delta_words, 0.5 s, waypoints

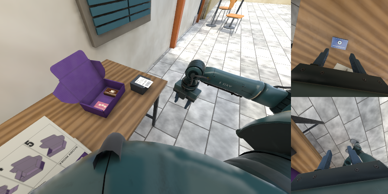R 190 447 348, 0 100 1, 71 1 -70, 50. L -737 447 -125, 0 100 0, 26 0 96, 66. Base. Head -14 49. Camera 1364, 0 75 66, 100 0 0

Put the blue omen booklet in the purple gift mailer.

R right 0 L right 2 down 13 ccw 1 open 41 B500500500
